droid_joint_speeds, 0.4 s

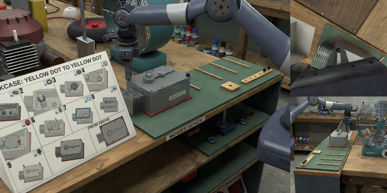R joints -14 62 35 0 84 -17, 676 158 126, -1 0 -100, 52 -86 -1, 13. Torso joints 528. Base. Camera -48 1046 653, 52 -71 -48, -81 -59 0

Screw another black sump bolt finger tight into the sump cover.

[0.00, 0.00, 0.01, 0.00, 0.00, 0.44, 0.92, 0.000, 0.000, 0.000, 0.000]
